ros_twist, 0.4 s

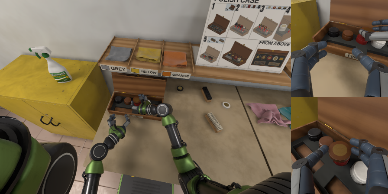R 543 135 892, 72 58 -39, 67 -73 16, 49, tips 0 -33 146, 12 31 147, -12 33 147. L 403 214 890, 92 21 -33, 22 -98 1, 56, tips 0 37 145, 12 -36 147, -12 -36 147. Base. Camera 104 11 1531, 59 9 -80, 14 -99 0

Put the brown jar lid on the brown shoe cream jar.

right_twist: {linear: {x: 0.013, y: 0.095, z: -0.014}, angular: {x: 0.00, y: 0.00, z: 0.07}}
right_gripper: {position: 0.046}
right_thumb: {thumb_x: 0.000, thumb_y: 0.000, thumb_z: 0.000}
right_index: {index_x: 0.000, index_y: 0.000, index_z: 0.000}
right_middle: {middle_x: 0.000, middle_y: 0.000, middle_z: 0.000}
left_twist: {linear: {x: 0.001, y: 0.001, z: 0.000}, angular: {x: 0.00, y: 0.00, z: 0.00}}
left_gripper: {position: 0.056}
left_thumb: {thumb_x: 0.000, thumb_y: 0.000, thumb_z: 0.000}
left_index: {index_x: 0.000, index_y: 0.000, index_z: 0.000}
left_middle: {middle_x: 0.000, middle_y: 0.000, middle_z: 0.000}
cmd_vel: {linear: {x: 0.000, y: 0.000}, angular: {z: 0.000}}
